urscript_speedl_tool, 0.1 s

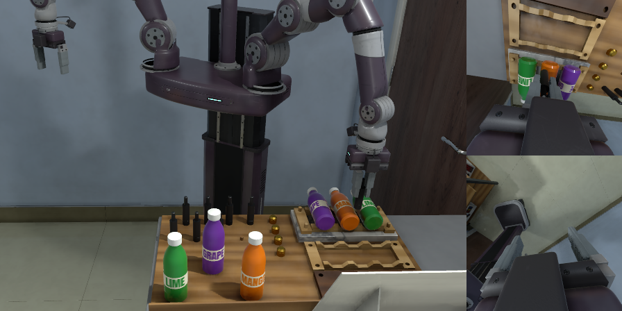R -585 435 1493, 0 100 0, -89 0 46, 94. L 353 594 1019, 0 100 0, -100 0 -6, 19. Base. Camera 752, 2 44 90, 100 -4 0

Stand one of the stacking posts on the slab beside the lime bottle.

speedl(in_tool([0.000, 0.000, 0.000, 0.00, 0.00, 0.00]), a=5) # right
rq_move(0) # right
speedl(in_tool([0.000, -0.217, 0.008, 0.00, 0.00, 0.00]), a=5) # left
rq_move(254) # left
set_base([0.000, 0.000, 0.00])
